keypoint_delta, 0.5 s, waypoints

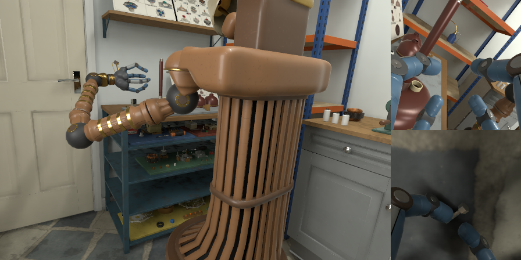R 350 1103 1554, 0 100 0, -68 0 73, 18, tips 0 -19 163, 145 0 157, 0 18 163, -145 0 158. L -294 55 1436, 86 -8 50, 2 -98 -19, 62, tips 0 41 179, 40 0 179, 0 -41 179, -40 0 179. Base. Camera 1123, 1 24 97, 100 -6 0

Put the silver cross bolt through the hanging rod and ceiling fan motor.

R501514500503501497496501503t500500501i500500500m500500500r499500500 L500500500500496499500504501i500500500m500500500r500500500 B500500500
